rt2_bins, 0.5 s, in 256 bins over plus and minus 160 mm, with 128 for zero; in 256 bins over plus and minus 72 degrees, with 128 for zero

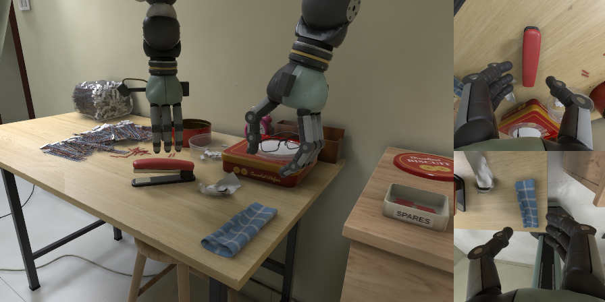R 535 24 144, -14 23 -96, -7 -97 -22, 56, tips 0 -38 145, 23 36 146, 0 36 147, -23 36 146. L 579 312 104, -1 1 -100, 65 76 0, 56, tips 0 38 145, 23 -36 147, 0 -36 146, -23 -36 146. Camera 105 -171 314, 79 52 -33, 56 -83 2

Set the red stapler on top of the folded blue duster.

0 130 106 144 129 133 132 141 128 128 128 128 128 128 128 128 128 128 128 128 128 128 128 128 128 128 140 128 128 128 128 128 128 128 128 128 128 128 128
